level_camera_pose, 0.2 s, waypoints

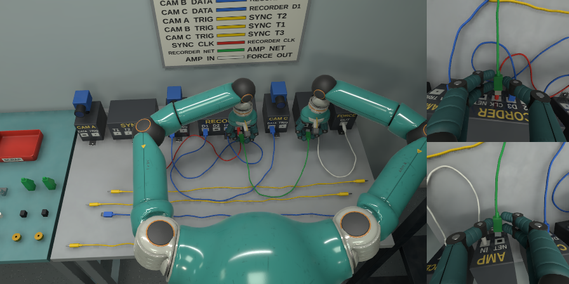R 291 1045 766, -2 100 0, -99 -2 11, 12, tips 0 -16 145, 12 13 146, -12 14 146. L 66 1042 758, 2 100 0, -99 2 -11, 11, tips 0 16 145, 12 -13 146, -12 -13 146. Base. Camera 1913, -2 81 58, 100 3 0
R573761442498600500401498511012t500500500i500500500m500500500 L517760439502600500401502489011t500500500i500500500m500500500 B500500500

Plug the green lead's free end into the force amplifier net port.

R574765445498600500400498498000t500506498i500495498m500495498 L523764443503600501400503500000t500492497i500508497m500506498
